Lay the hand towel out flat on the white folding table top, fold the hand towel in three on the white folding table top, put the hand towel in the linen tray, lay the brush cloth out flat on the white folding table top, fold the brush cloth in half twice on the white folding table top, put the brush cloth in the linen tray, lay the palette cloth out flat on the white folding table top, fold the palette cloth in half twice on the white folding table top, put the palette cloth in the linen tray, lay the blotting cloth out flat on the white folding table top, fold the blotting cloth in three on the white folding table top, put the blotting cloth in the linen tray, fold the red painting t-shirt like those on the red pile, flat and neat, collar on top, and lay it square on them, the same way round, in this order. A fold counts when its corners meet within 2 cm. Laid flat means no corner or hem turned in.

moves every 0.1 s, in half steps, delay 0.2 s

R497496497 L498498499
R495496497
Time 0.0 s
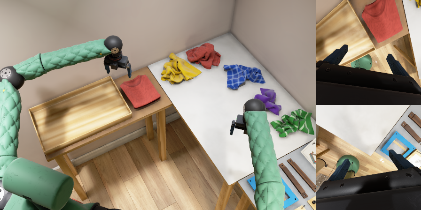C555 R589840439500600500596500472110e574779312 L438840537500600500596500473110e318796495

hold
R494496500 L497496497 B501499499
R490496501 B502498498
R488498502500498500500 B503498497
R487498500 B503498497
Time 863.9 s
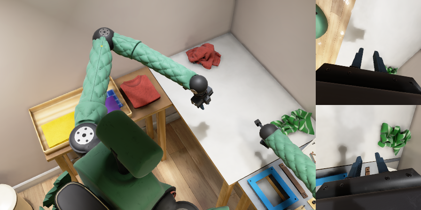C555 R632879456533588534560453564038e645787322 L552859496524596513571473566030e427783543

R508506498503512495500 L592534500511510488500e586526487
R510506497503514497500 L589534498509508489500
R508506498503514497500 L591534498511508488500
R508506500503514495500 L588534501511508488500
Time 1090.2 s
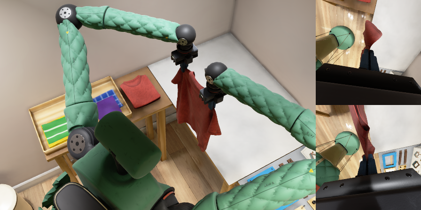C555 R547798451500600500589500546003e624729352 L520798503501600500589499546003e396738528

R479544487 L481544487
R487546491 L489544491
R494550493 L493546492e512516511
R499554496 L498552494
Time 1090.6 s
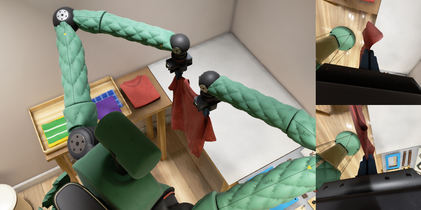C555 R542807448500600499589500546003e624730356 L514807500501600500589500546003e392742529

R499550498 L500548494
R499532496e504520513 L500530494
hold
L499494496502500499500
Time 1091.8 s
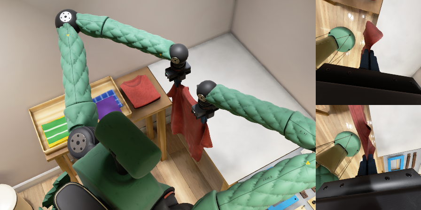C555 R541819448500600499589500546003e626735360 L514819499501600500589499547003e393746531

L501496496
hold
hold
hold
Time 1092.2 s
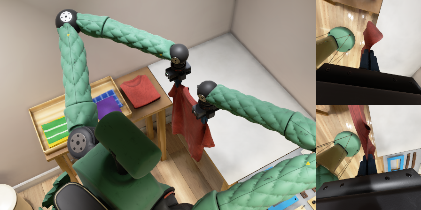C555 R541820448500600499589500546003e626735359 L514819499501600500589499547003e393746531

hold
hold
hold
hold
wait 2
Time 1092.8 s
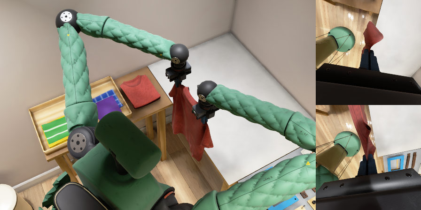C555 R541820448500600499589500546003e626735359 L514819499501600500589499547003e393746531

hold
hold
hold
hold
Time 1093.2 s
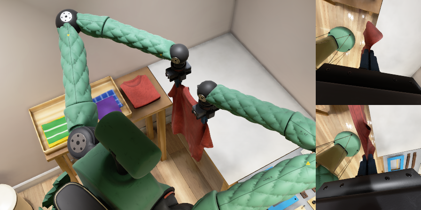C555 R541820448500600499589500546003e626735359 L514819499501600500589499547003e393746531

hold
hold
hold
hold
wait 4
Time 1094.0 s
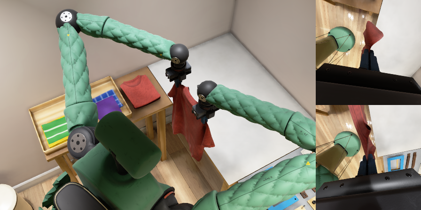C555 R541820448500600499589500546003e626735359 L514819499501600500589499547003e393746531

hold
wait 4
R501518498 L501518498e516506506
R504538499 L504538499
R506548500 L504550501
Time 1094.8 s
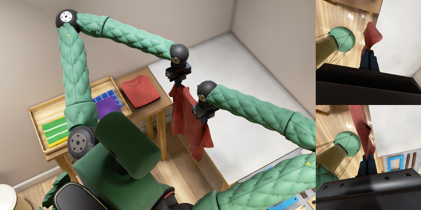C555 R541820448500600499589500546003e626735359 L514819499501600500589499547003e393746531

R508548500 L507548502
R511544501e510530512 L509544503e528516510
R515542502 L514540504
R520536504501500502500 L521536506501500502500
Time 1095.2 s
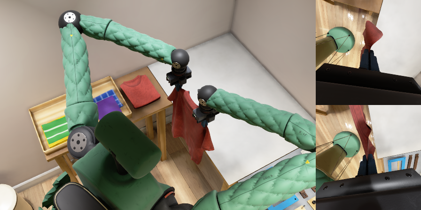C555 R543829448500600499589500546003e628740362 L515829500500600500589500547003e396749533

R524534510 L526534509
R529530512499500502500 L531530512499500502500
R534524515499500502500e511526503 L532524515
R537520518499500502500 L536518516499500502500
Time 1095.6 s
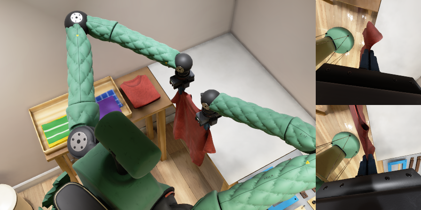C555 R546838450499600499589501546003e630746363 L519838502499600500589501547003e402751535

R539514518499498502500 L539514518499500502500
R543512516499500504500 L541510517499502502500
R541508517 L541506517499502502500e555506502
R526504511e502514501 L526502509
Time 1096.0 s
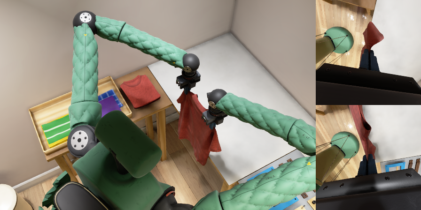C555 R554843454497600497589504546003e632750362 L527843506497600498588503547003e411753536

hold
hold
hold
hold
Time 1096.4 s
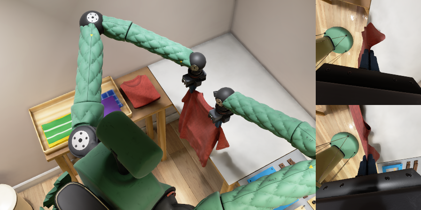C555 R560845457495600497589505546003e633752360 L533844509496600498589505546003e416753536

hold
hold
hold
B503499500
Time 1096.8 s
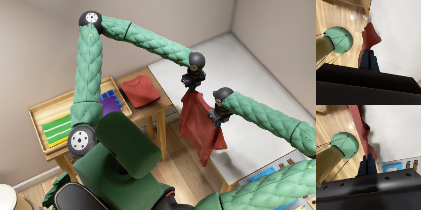C555 R560844457496600497589505546003e633752360 L532844509496600498589504546003e416753536

B508497500
B514495500
B519493499
B524491499
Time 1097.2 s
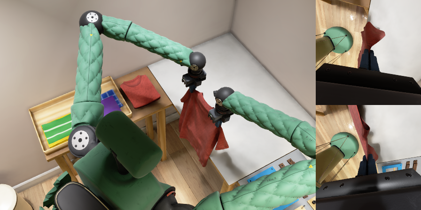C555 R561844458496600498589505546003e635752361 L533844509496600498589504546003e418753537

B526490500
B527490500
B525491500
B523492500
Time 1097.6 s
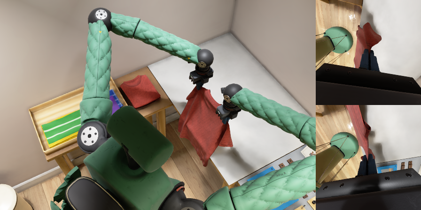C555 R571845463495600497589505545003e644753366 L543845514496600498589505546003e427753542

B518493499
B513495499
hold
hold
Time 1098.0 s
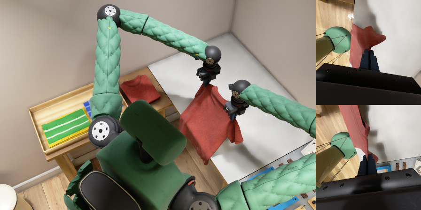C555 R580844467496600498589505545003e652752370 L552844519496600498589504546003e436753547

hold
hold
hold
hold
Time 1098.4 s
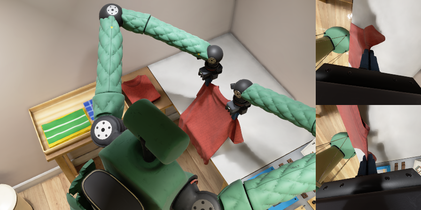C555 R581844467496600498589505545003e654752370 L553844519496600498589504546003e437753547

hold
hold
hold
hold
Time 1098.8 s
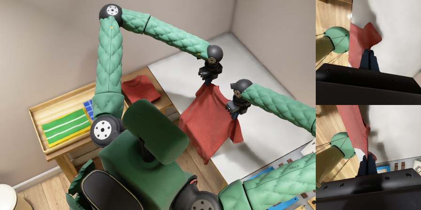C555 R581845468496600497589505545003e654752371 L554845520496600498589505546003e438753547

hold
hold
hold
hold
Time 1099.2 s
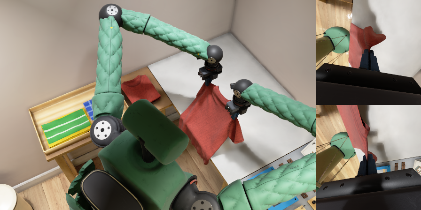C555 R581844468496600498589505545003e654752371 L553844519496600498589504546003e437753547

hold
R516504506499500504500 L516502506499500504500
R532510515496500507500 L534508515496500507500
R542514523497498509500 L543512518495500510500
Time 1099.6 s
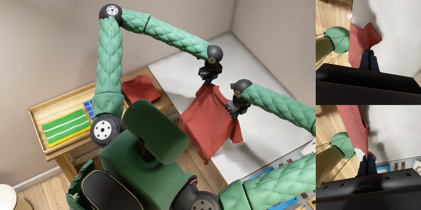C555 R581844468496600497589505545003e654752371 L554844520496600498589504546003e437753547

R540512523497498509500 L541514519497500509500
R539514520496500507500e507528508 L539514518498500507500
R536516516498500507500 L534514517498500507500
R534518517498500507500 L532516517497500505500
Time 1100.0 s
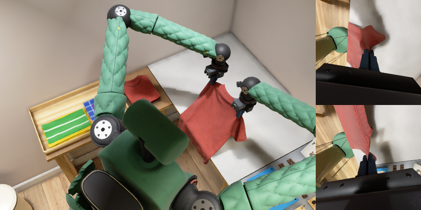C555 R589847472489599495588512546003e656758370 L562847524490599495588512546003e448755548

R534518515497500505500 L534518517497500505500e560522497
R534520515497500505500e502528514 L535522519497500505500
R534524517497500505500 L537522520497500505500
R535524519497500505500 L535522519497500505500
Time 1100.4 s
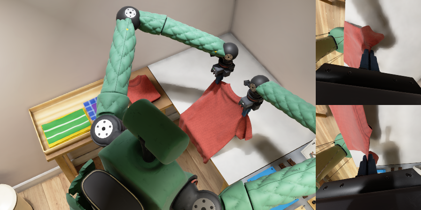C555 R597852476484598492587517545003e657763370 L569851528485599492588517545003e458757548

R534526517497500505500 L532526517497500505500
R534526515497500505500 L532526515499500504500
R532526515497500505500e500532521 L533526513497500505500
R529528514497500505500 L531526514498500507500
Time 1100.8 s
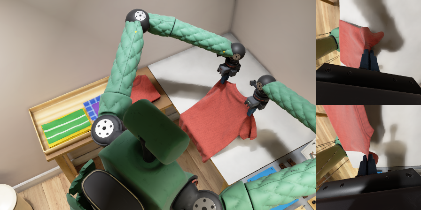C555 R604858480480598490587522545003e658768371 L577857532481598490587521545003e467762547

R529528514499500504500 L529528514498500507500
R529530514497500505500 L530530516497500505500e564534489
R527532515497500505500 L532530517497500505500
R528530517497500505500 L530530518497500505500
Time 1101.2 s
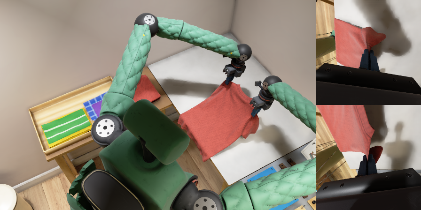C555 R611864484476596488586526544003e658773373 L584864536476596488585527545003e477767546

R530530516498500507500 L529532514497500505500
R532530515498500507500e495536531 L527530515499500504500
R531530514497500505500 L525532515499500504500
R529530514497500505500 L525532515497500505500
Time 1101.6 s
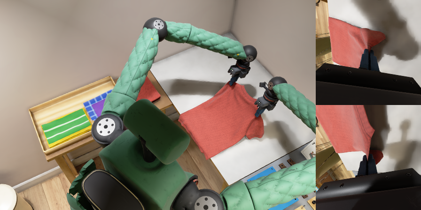C555 R618871487472595486584532544003e659780376 L591871539473595485584531544003e487772544

R527532515497500505500 L527532515497500505500
R527534515497500505500 L529532514498500507500
R527532515497500505500 L527534513498500507500
R527532515497500505500 L528532510497500505500
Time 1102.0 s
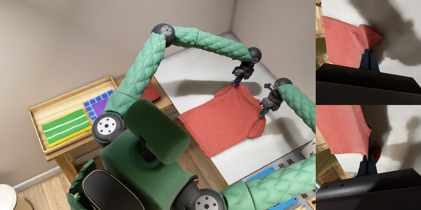C555 R625879491468593484583536543003e658785380 L597878543469594484583535543003e496779541

R525532515497500505500e485536542 L529530512497500505500
R525532515497500505500 L527528515497500505500
R525530515497500505500 L526532517497500505500
R527530515497500505500 L526530517497500505500
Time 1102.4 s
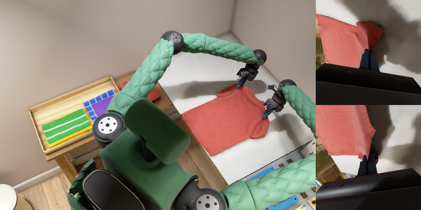C555 R631886494464591481581541542003e657791384 L604885546465592481581540543003e506787537

R530532516497500505500 L525532513499502504500
R529532514 L525532515499502504500
R525530515499500502500 L525532513497500505500
R525530515497500505500e474544552 L525532513497500505500
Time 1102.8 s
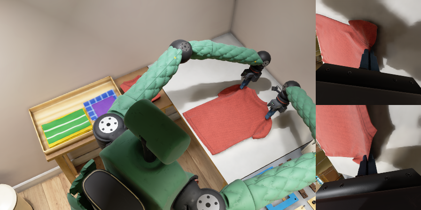C555 R638894497460589479579545541003e655798389 L611893549461590479580544541003e516796531

R525530515 L523530514499500504500
R515518508 L513518509
R503506503500500500500
hold
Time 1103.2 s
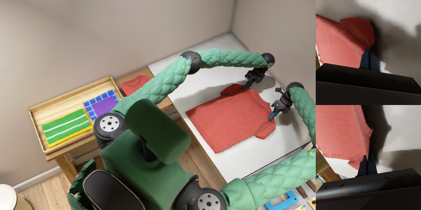C555 R644901501457587478577549541003e652804394 L617900553458588477578548541003e527807521

hold
L493498498
hold
R496498501
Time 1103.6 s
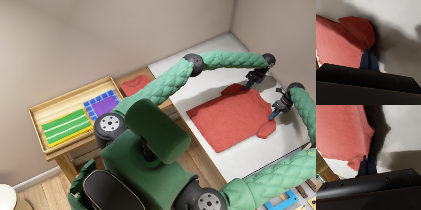C555 R644902501457587478577549541003e652805395 L617901553457588478578548541003e528808520

hold
hold
hold
hold
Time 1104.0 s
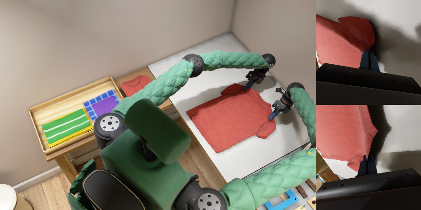C555 R644902501457587478577549541003e652805395 L618901553457588478578548541003e529808520

hold
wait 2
R498502501 L497502497
R498506501500500500506 L497506497500500500514
L498504499500500500506
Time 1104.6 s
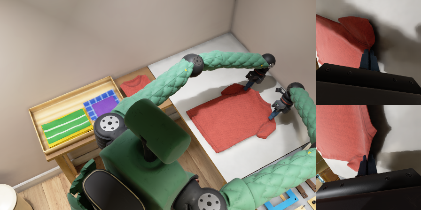C555 R644902501457587478577549541003e652805395 L617901553457588478578548541003e529808520

R500498500500500500510 L496498501500500500511
R500494500 L496494499
R500492500500500500503 L495494497
R500492500 L497494497
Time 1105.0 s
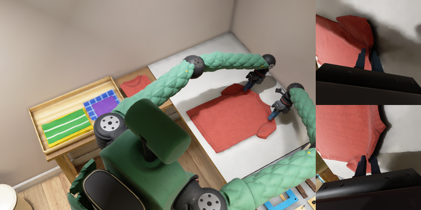C555 R645903502456587478577549541013e651806396 L618902553457588478578548541017e530810519

R501492502499500498500 L498492499500500500503
R505488503501500496500 L502488501501500498500
R510484505504500493500 L507482504504500493500
R515480508505500490500 L511476507507500489500
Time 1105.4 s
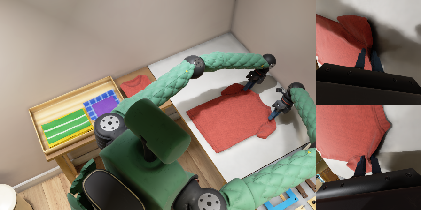C555 R645902502457587478577549541016e651806396 L618902553457588478578548541017e530810518

R517476509507500488505 L514474511507500488504
R515468508507500483500e495482510 L511472509508500485500
R509464502509500481512 L504470507511500480507e491482513
R500458492512500478500 L492460507511500476500
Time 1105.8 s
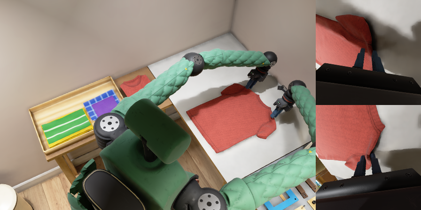C555 R649899504463591481580542542016e652802395 L622898555463591481581542542021e529806520

R491454484515500473506 L484454501513500473506
R487454479515500473500e509452474 L479454498515500473500
R484456482513500475500 L480456496513500473500
R491472490507500483500 L487472498507500483500
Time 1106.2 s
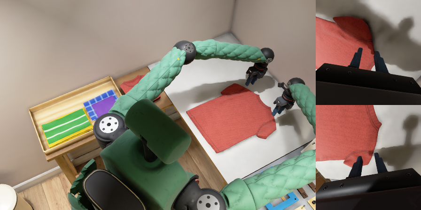C555 R650891502478597489586524545034e655791388 L621891556478597489586524545034e516793530

L495490497502500493500
R502500499
hold
hold
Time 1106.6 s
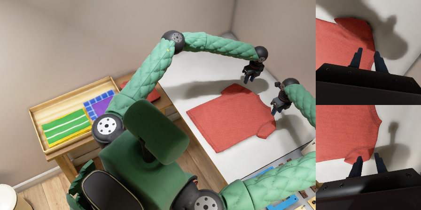C555 R648885500491599495588510546034e656783383 L619885555491600496588510546034e506785536

hold
R493492498 L493492498
R493492498 L492492500
L490494501
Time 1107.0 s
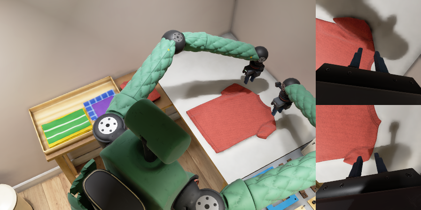C555 R648886500490599495588511546034e657783383 L619885555491599495588510546034e506784536

R496496499
hold
L498496499
hold
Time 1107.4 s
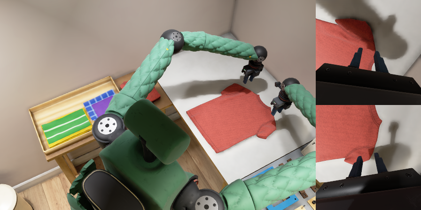C555 R647885500490599495588511546034e657783383 L618885555491599495588510546034e505784537

R497496497502498499504 L494496495500502500504
R498496492502486499500 L482494474499512498500
R498498486503474497500 L469492451501524496500
R495496483503468497500 L463488438501532496500
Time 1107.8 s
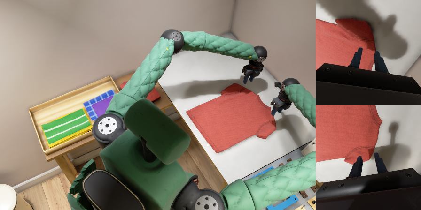C555 R647885499491599496587510548034e657783383 L618885555491599496589510545034e505784537

R495496483503466497500e499510504 L463488434501534496500e483492507
R495496485503464497500 L463490434501532496500
R497498484503466497500 L461492434499532496500
R497498484503468497500 L462492436499532496500
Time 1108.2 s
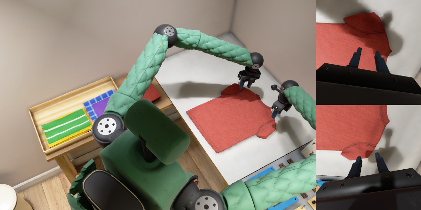C555 R647885496493600496574508567038e658783379 L611883541494600498597506523038e497778540

R495498483503466497500e501508502 L461488434499532496504
R495496483503464497500 L461488432499534496500
R495494483503466497505 L461490434499532496500e487496504
R495498485503468497500 L463492434501532496500
